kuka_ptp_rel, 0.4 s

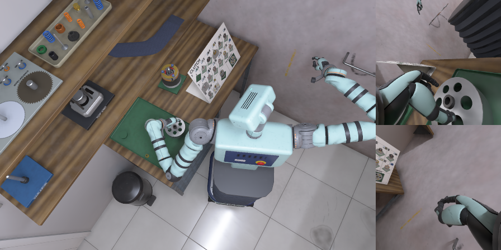R joints 45 109 -26 132 88 -59 71, 439 -317 1163, 26 2 -97, 96 8 26, 0, tips 28 65 80, 24 92 102, 4 34 54. L joints -37 24 44 122 123 -105 -37, 161 424 878, 10 -10 -99, -69 71 -14, 43, tips 13 -1 104, 13 -78 105, 5 -37 63. Torso joints 288. Base. Camera -359 153 2351, 33 12 -93, 12 -99 -8

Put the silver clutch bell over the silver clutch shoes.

L: PTP_REL {A1 1.64, A2 -2.39, A3 -1.95, A4 -3.73, A5 -3.22, A6 -0.07, A7 -4.25}
L: GRIP(43.3)
